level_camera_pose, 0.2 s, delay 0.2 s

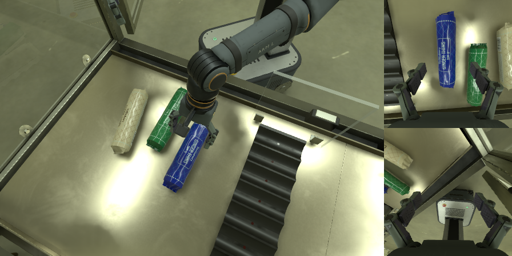R -244 489 644, 14 99 -7, -33 11 94, 106. L -12 564 241, -17 96 -20, -90 -7 43, 92. Camera 698, -1 90 43, 100 1 0
R439622411514599493467511594106 L497641310483596480410493543092

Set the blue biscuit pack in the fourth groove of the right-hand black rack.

R439633411514599494467511594106 L497651310
